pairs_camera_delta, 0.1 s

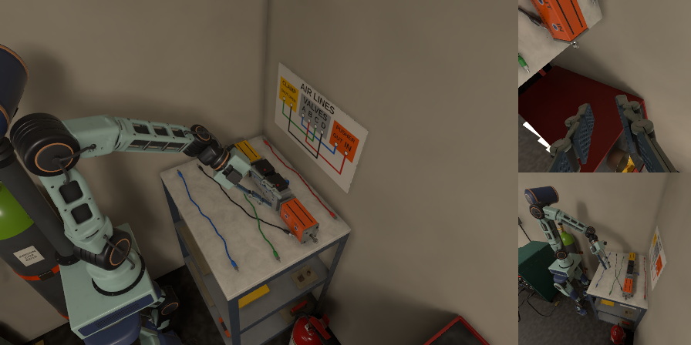R 33 75 985, 72 57 39, 68 -68 -26, 32. Base. Camera 1947, 2 -69 -72

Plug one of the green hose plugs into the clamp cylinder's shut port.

position x=-19 y=-10 z=+50 rotation rx=+6.1 ry=-3.4 rz=+6.9 | base forward=+0 left=+0 turn_left=+0.0
